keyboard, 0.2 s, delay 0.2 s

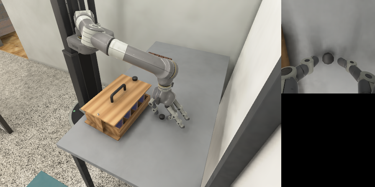R 116 705 643, 2 100 -2, 83 -3 -56, 46, tips 0 -36 176, 30 125 157, 0 34 178, -30 125 157. Base. Camera 741, 0 66 75, 100 0 0

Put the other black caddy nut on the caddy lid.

> f1 x22 thumb 0 1 0 middle 0 -2 -1
